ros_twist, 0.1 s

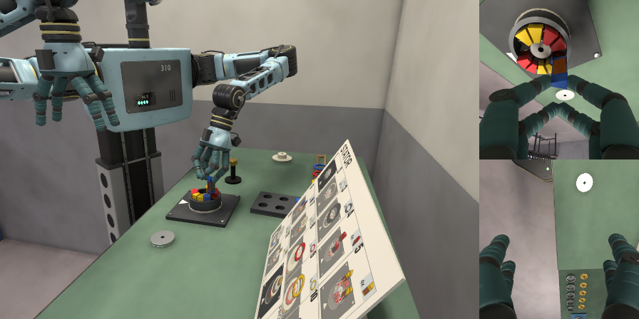R 341 -304 321, 0 0 -100, 88 47 0, 112, tips 19 -66 131, 19 66 131, -19 66 131, -19 -66 131. L 355 -13 118, 0 -40 -92, 100 0 0, 13, tips 19 14 130, 19 -15 131, -19 -6 127, -19 5 127. Base. Camera 948 -501 451, -65 68 -35, 72 69 0

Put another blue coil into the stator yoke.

right_twist: {linear: {x: 0.000, y: 0.000, z: 0.000}, angular: {x: 0.00, y: 0.00, z: 0.00}}
right_gripper: {position: 0.112}
right_thumb: {thumb_x: 0.000, thumb_y: 0.000, thumb_z: 0.000}
right_index: {index_x: 0.000, index_y: 0.000, index_z: 0.000}
right_middle: {middle_x: 0.000, middle_y: 0.000, middle_z: 0.000}
right_ring: {ring_x: 0.000, ring_y: 0.000, ring_z: 0.000}
left_twist: {linear: {x: 0.005, y: 0.009, z: -0.017}, angular: {x: -0.03, y: -0.03, z: -0.05}}
left_gripper: {position: 0.001}
left_thumb: {thumb_x: 0.000, thumb_y: 0.000, thumb_z: 0.000}
left_index: {index_x: 0.000, index_y: 0.005, index_z: -0.011}
left_middle: {middle_x: 0.000, middle_y: 0.000, middle_z: 0.000}
left_ring: {ring_x: 0.000, ring_y: 0.000, ring_z: 0.000}
cmd_vel: {linear: {x: 0.000, y: 0.000}, angular: {z: 0.00}}
